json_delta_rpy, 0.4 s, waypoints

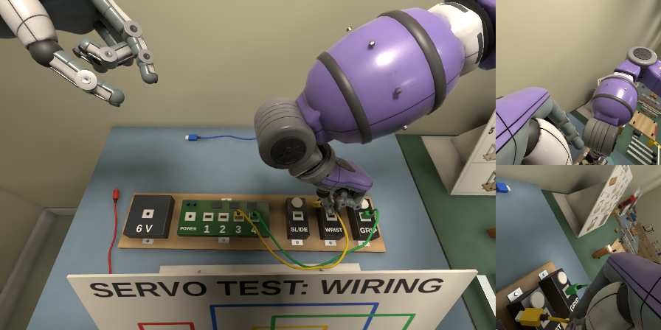R 289 -164 935, -35 -12 -93, 25 -97 3, 0, tips 15 39 125, 16 53 126, 6 44 66, -10 41 58. L 315 113 1199, -53 -63 -57, -77 64 0, 11, tips 15 -28 125, 16 -65 126, 6 -44 74, -10 -40 66. Base. Head 0 59. Camera 137 0 1339, 52 0 -86, 0 -100 0

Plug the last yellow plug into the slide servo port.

{"right": {"position": {"x": 30.0, "y": 5.0, "z": 10.0}, "rotation": {"roll": -0.3, "pitch": -7.1, "yaw": -8.7}, "thumb": {"thumb_x": 1.0, "thumb_y": 13.0, "thumb_z": -3.9}, "index": {"index_x": 1.9, "index_y": -11.2, "index_z": -3.5}, "middle": {"middle_x": 0.0, "middle_y": 1.0, "middle_z": -3.0}, "ring": {"ring_x": 0.0, "ring_y": 0.7, "ring_z": -0.7}}, "left": {"position": {"x": 0.3, "y": -0.8, "z": -0.6}, "grip": 0.11, "thumb": {"thumb_x": -0.1, "thumb_y": 0.0, "thumb_z": 0.0}, "index": {"index_x": 0.0, "index_y": 1.0, "index_z": -0.9}, "middle": {"middle_x": -0.1, "middle_y": -0.1, "middle_z": 0.2}, "ring": {"ring_x": 0.0, "ring_y": 0.0, "ring_z": 0.1}}, "base": {"forward": -0.4, "left": 0.2, "turn_left": 0.0}, "head": {"pan": 0.1, "tilt": -0.8}}
